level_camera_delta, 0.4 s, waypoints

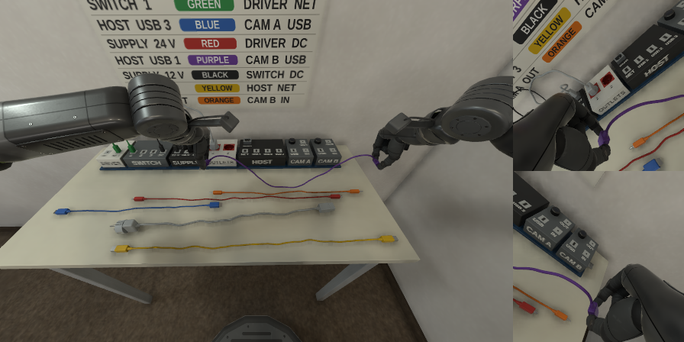R 335 311 350, 6 100 0, 0 0 100, 4, tips 15 34 124, 16 62 126, 7 44 66, -10 42 58, -21 41 52. L -142 309 348, -6 100 -1, 1 -1 -100, 4, tips 15 -34 124, 15 -62 125, 7 -44 65, -10 -42 59, -22 -41 53. Base. Head 0 35. Camera 465, 0 70 71, 100 0 0

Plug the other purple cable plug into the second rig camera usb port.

R499500500500500500496t500506498i501493498m500500500r500500501l500500501 L499500500500500500496t500496499i500504499m500500500l500500500 B500500500
